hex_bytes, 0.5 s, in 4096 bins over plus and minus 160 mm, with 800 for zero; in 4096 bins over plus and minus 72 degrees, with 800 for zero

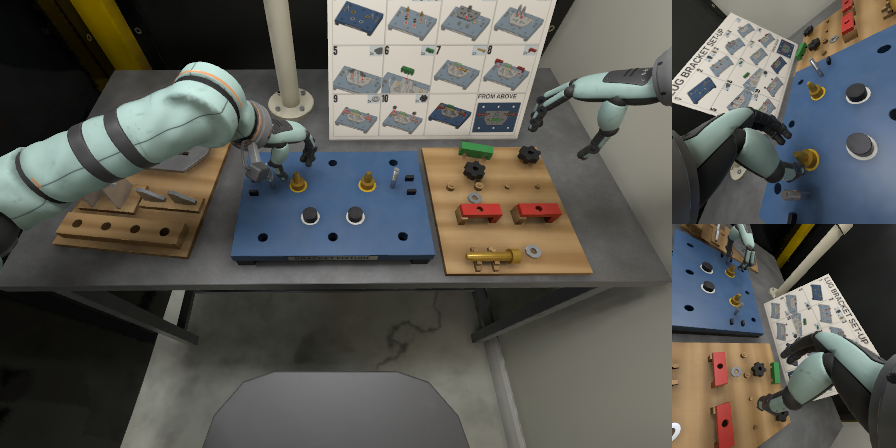R 315 316 324, 0 100 0, -64 1 76, 60, tips 13 3 104, 18 76 105, 3 76 105. L -71 415 355, 0 100 1, -70 1 -71, 37, tips 12 -15 104, 20 -64 105, 6 -64 105. Base. Head 0 50. Camera 510, 0 87 50, 100 0 0

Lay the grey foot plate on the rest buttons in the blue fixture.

8057FB7FC80080080041480080080080080080080080080080C7FF7DE8008008008AC8008008008008008008008008008097FF800800800
